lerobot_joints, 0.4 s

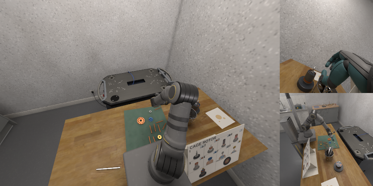R joints 37 36 22 120 72 -82 -11, 414 -302 237, 20 -67 -71, -23 -74 63, 5, tips 15 27 90, 15 52 91, 5 37 62. Torso joints 593. Base. Camera 17 134 818, 67 -21 -71, -30 -95 0
{"j1.pos": 37.5, "j2.pos": 36.0, "j3.pos": 22.4, "j4.pos": 119.6, "j5.pos": 71.7, "j6.pos": -82.3, "j7.pos": -11.5, "grip.pos": 6, "thumb_x.pos": 15.1, "thumb_y.pos": 27.3, "thumb_z.pos": 90.2, "index_x.pos": 15.0, "index_y.pos": 52.3, "index_z.pos": 91.4, "middle_x.pos": 4.8, "middle_y.pos": 36.7, "middle_z.pos": 62.0, "t1.pos": 592.9, "forward.pos": 0.0, "left.pos": 0.0, "turn_left.pos": 0.0}

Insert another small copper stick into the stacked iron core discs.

{"j1.pos": 33.9, "j2.pos": 47.6, "j3.pos": 26.2, "j4.pos": 109.7, "j5.pos": 90.1, "j6.pos": -90.8, "j7.pos": 0.8, "grip.pos": 5, "thumb_x.pos": 15.0, "thumb_y.pos": 27.2, "thumb_z.pos": 90.2, "index_x.pos": 14.9, "index_y.pos": 52.2, "index_z.pos": 91.3, "middle_x.pos": 4.8, "middle_y.pos": 36.8, "middle_z.pos": 61.7, "t1.pos": 592.9, "forward.pos": 0.0, "left.pos": 0.0, "turn_left.pos": 0.0}
